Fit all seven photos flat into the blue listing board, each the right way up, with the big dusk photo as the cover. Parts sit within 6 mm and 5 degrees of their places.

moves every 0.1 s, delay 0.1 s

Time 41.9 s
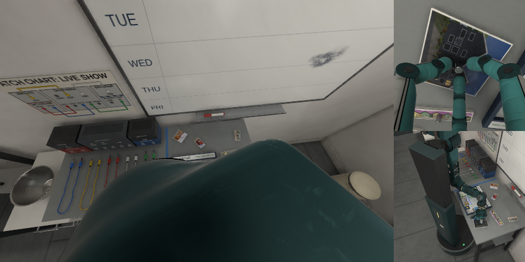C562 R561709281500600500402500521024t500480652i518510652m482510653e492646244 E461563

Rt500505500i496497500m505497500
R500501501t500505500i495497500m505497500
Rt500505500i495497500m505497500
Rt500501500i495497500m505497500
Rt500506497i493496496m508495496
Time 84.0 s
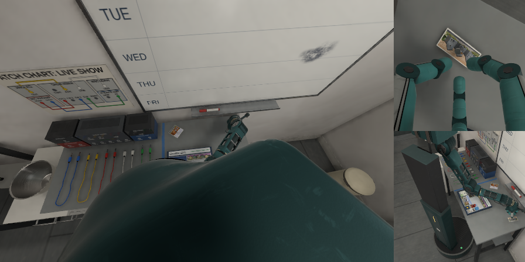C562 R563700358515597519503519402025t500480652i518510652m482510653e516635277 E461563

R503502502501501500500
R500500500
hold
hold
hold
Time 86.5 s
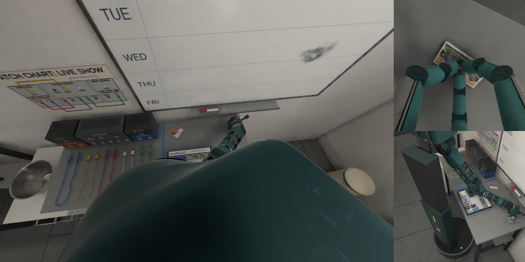C562 R565709361516597520502520402005t500490652i511506651m491505652e520630283 E461563

R495479492498483497500
R491478489495475495500t500523485i472483478m528484477
R487478487492471494500t500526483i469482474m531482473
R486482485490468493500t500528479i466480469m534480468
R486487485490467493500t500529478i465479467m535480466
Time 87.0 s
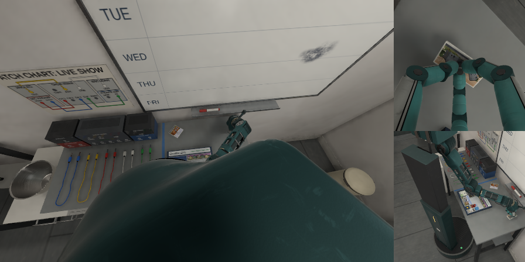C562 R561698357516597519537512408005t500490652i511506651m491505652e518634278 E461563

R486492486491466493500
R487496488492465493500t500529479
R489498490493465492500
R491500491494466492500
R492500492495466492500
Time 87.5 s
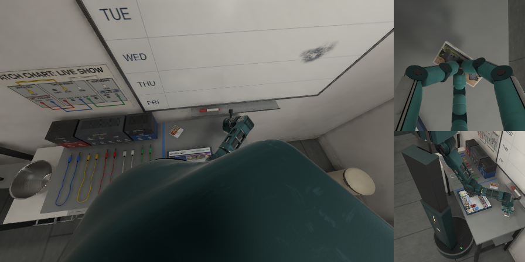C562 R554693349520597516584491447005t500490651i511506651m492505651e518634278 E461563

R493500493496465492500
R494500494497465491500
R495500496497466490500
R496500497498466490500
R497500498499466489500
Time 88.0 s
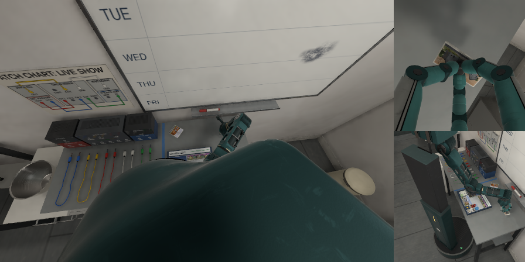C562 R551694346524594524596473509005t500490651i511506651m492505651e516634279 E461563

R497500498499467488500
R497500498499467488500t500527481i466480470m533482470
R497499498499467488500i466480469m534481470
R497498498498467487500t500529479i464479466m535480467
R496498497496466487500
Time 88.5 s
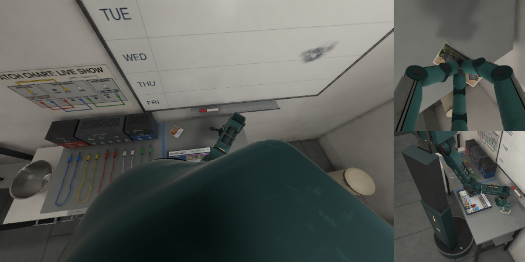C562 R550693345524589538565456562005t500490651i511506651m492505651e512636278 E461563

R495499496495466488500
R494500494493467489500
R492501491491468490500
R490501488488468491500
R488502486486468492500
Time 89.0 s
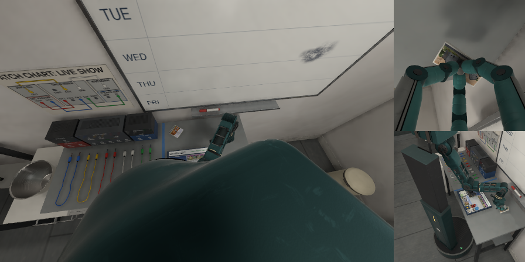C562 R547693342517589542506456590005t500490651i511506651m492505651e507638275 E461563

R487504484484469493500
R486505482483469493500
R483503479483469493500
R480502476483470494500
R478501475483470494500
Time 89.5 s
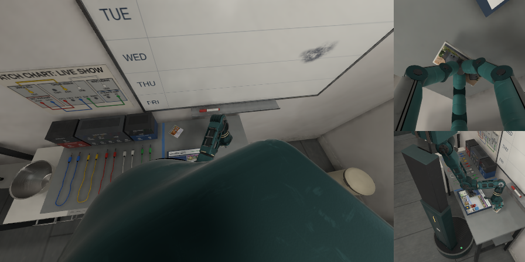C562 R539695332510597522448486584005t500490651i511506651m492505651e501640272 E461563

R477501474483469495500
R473499472485468496500
R471497471487467497500t501527482i466480470m533482471
R472499471489466498500t501527481i466479469m534482470
R475504473490466500500t501529480i464478466m535481468
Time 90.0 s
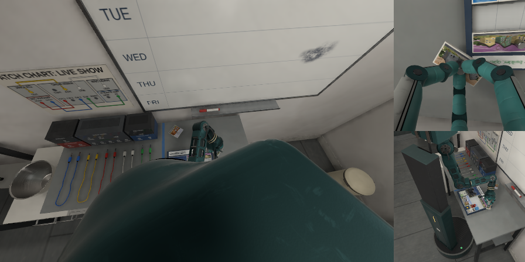C562 R526694317513599500410511542005t500490651i511506651m492505651e493644259 E461563

R479509477492469501500i464478466m535481468
R484511481494473501500t501527481i466479469m533482471
R488511486495479501500t501524484i469481474m530484475
R492511490497485501500t501520487i473483478m526487480
R496510495499492501500t501520487i473483478m526487480
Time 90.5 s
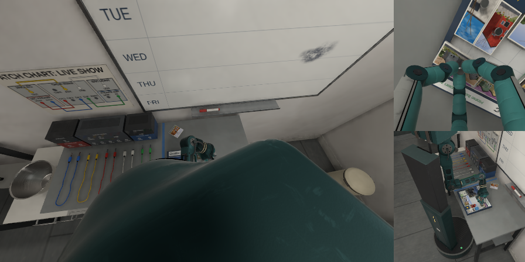C562 R515698306515599493402514488005t500490651i511506651m492505651e491646242 E461563

R498508498t501521487i473483478m526487480
R499505499t501521487i473483478m526487480
Rt501521487i473483478m526487480
Rt501521487i473483478m526487480
Rt501521487i473483478m526487481
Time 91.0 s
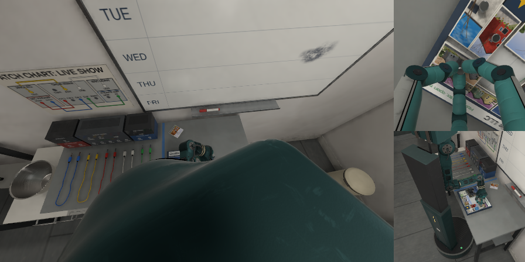C562 R514702304514599493403513481005t500490651i511506651m492505651e492645239 E461563

Rt501521487i473483478m526487481
R501501499502501502500t501521487i473483478m526487481
R501503498504502503500t501521487i473483478m526487480
R501507497505502502500t501521487i473483478m526487480
R500510498505501501500t501521487i473483478m526487481
R500508498t501521487i473483478m526487481
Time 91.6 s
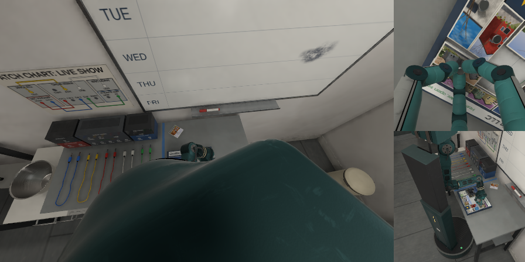C562 R514704304511599499402511483005t500490651i511506651m492505652e491645236 E461563

R500504499t501521488i473483478m527487481
R501501499t501521488i473482478m527487481
R501501498t501521487i473482478m527487481
R501502499497500499500t501521487i473482478m527487481
R501504500494500499500t501521487i473482478m527487480
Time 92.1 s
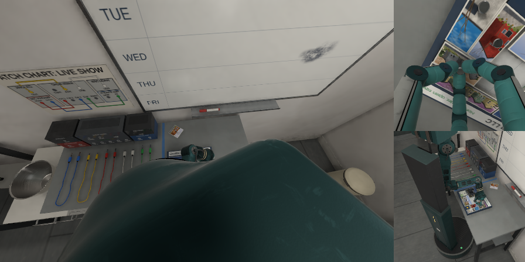C562 R515706303511599500402511484005t500490652i511506651m491505652e491645234 E461563

R501504501493500499500t501522485i471482476m529486478
R501504501494500500500t501525483i468480472m532484474
R502503501t501528480i465478467m535482469
R503502500499500500500t501527481i466479468m534483471
Rt501521486i471481475m528486478
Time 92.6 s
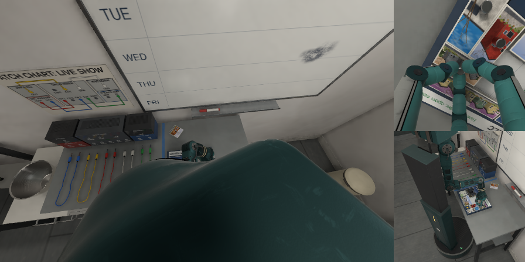C562 R515708303511599491402510483005t500491651i511506651m492505652e492645240 E461563

Rt501524484i468480471m532485474
Rt501527481i465478467m535483470
Rt501528479i464477464m536482467
R501500500500500500500t501528480i463477465m536482468
Rt501528480i464478465m536482468
Rt501528480i464478465m536482468
Rt501528480i464478465m536482468
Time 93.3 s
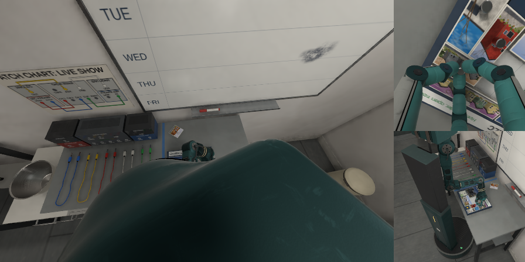C562 R515708304511599491402510483005t500491651i511506651m492505652e492646240 E461563

R500500500t501528480i464478465m536482468
Rt501528480i464478465m536482468
Rt501528480i464478465m536483468
Rt501528480i464478465m536483468
Rt501527481i465479467m534483470
R501500500t501514492i481488487m519491488
R502500500t500499500i499500500m501500500
Ri501500500m499500500
R502501499t500498500i501500500m499501500
Rt500498499i501500499m499501499
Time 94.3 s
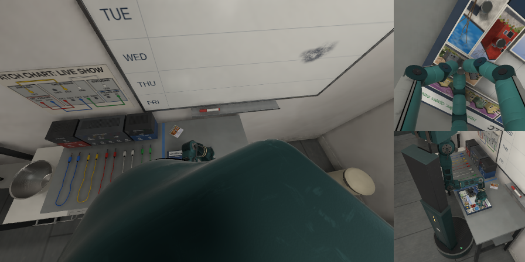C562 R515708304511599491402510483009t500489651i513508652m490506652e492645240 E461563

Rt500497499i502501499m498501499
Rt500494501i505503500m494504500
R500500500t500494502i505503501m493504500
Rt500495502i503502501
Rt500497501i500500501
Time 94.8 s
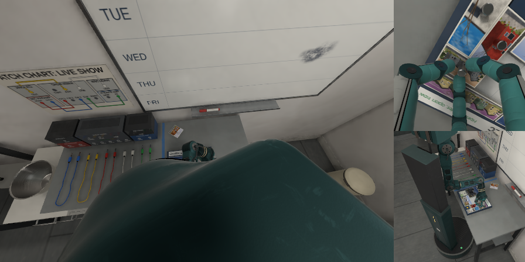C562 R516708303512599491402510483020t500483652i517510652m485509652e491645240 E461563

R499495501t500498500m497502501
R498487502
R492481507500498500500m500500501
R484480514500497500500
R475484525500494501500m502499500
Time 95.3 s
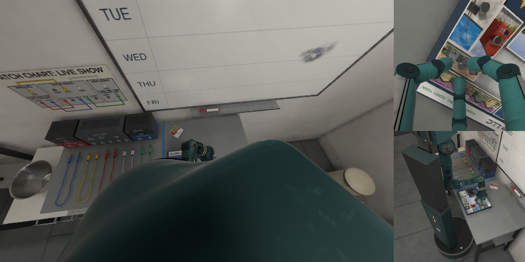C562 R514703305512599491402510482025t500480652i517510653m481511653e491646240 E461563

R466492536500492503500
R461498543500489504500
R461500545501487504500
R461501545501486504500
R460501543501486505500
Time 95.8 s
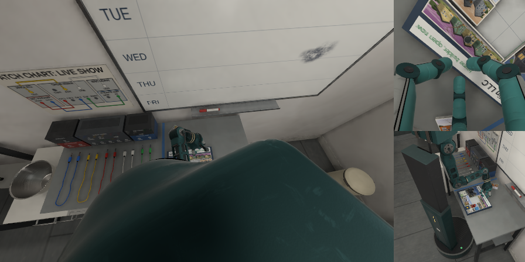C562 R497699324509599494406506465024t500480652i517510653m482510653e489645256 E461563

R459500542502485505500
R460499542503485504500
R461498540503487504500
R464498538502489503500
R469500533502491503500
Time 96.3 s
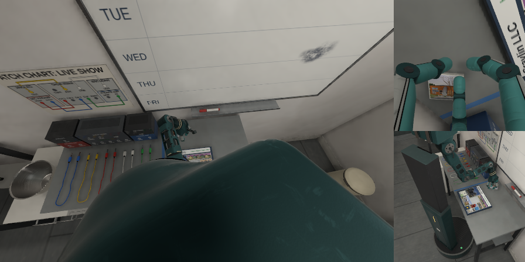C562 R475699347503600498418501442024t500480652i517510653m482510653e480639275 E461563

R474502529501494502500
R481504521501496502500
R488505513501497501500
R494505505
hold
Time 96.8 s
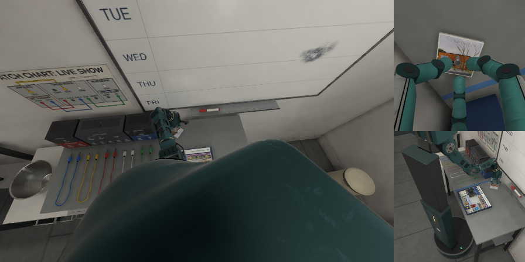C562 R463701360500600499425500433024t500480652i517510653m482510653e474631288 E461563

R500500500
hold
hold
R501503500
R501509501
R500512502
